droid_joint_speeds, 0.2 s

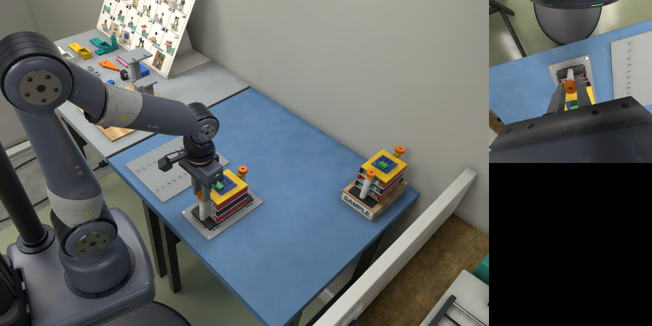R joints -3 6 116 0 58 167, 338 15 109, 0 0 -100, -27 96 0, 22. Torso joints 519. Base. Camera 72 -612 878, 38 61 -70, 87 -49 4

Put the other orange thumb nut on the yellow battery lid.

[0.00, 0.00, 0.00, 0.00, 0.00, 0.05, 0.66, 0.000, 0.000, 0.000, 0.00]
